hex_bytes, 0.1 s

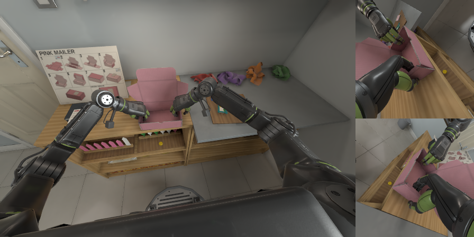R 15 493 420, -1 97 26, -100 2 -10, 30, tips 15 24 124, 24 70 125, 6 70 125, -10 40 64, -22 40 57. L -196 508 396, -7 96 26, -99 -3 -15, 4, tips 14 -39 123, 23 -57 125, 6 -58 124, -10 -43 56, -22 -42 51. Base. Head -8 52. Camera 542, 0 79 62, 100 0 0

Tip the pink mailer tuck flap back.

7C87FC73F800800800AEA8008008008008008008008008008017FC80E800800800800800800800800800FFF800800800800800800800800800800800800800800800800800800800800
